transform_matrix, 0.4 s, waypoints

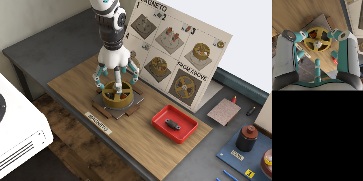R 517 117 116, 0 0 -100, 3 -100 0, 94, tips 0 -56 147, 52 -17 147, 32 44 146, -32 44 147, -52 -17 147. Camera 40 -462 817, 49 50 -71, 70 -71 -1
matrix: 0.999 0.034 0.004 0.517 0.034 -0.999 0.000 0.117 0.004 0.001 -1.000 0.116; gripper: 0.094; thumb: 0.000 -0.056 0.147; index: 0.052 -0.017 0.147; middle: 0.032 0.044 0.146; ring: -0.032 0.044 0.147; little: -0.052 -0.017 0.147

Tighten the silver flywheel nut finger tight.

matrix: 0.999 0.034 0.002 0.513 0.034 -0.999 -0.001 0.124 0.002 0.001 -1.000 0.155; gripper: 0.128; thumb: 0.000 -0.073 0.147; index: 0.070 -0.023 0.147; middle: 0.043 0.059 0.147; ring: -0.043 0.059 0.147; little: -0.070 -0.022 0.147
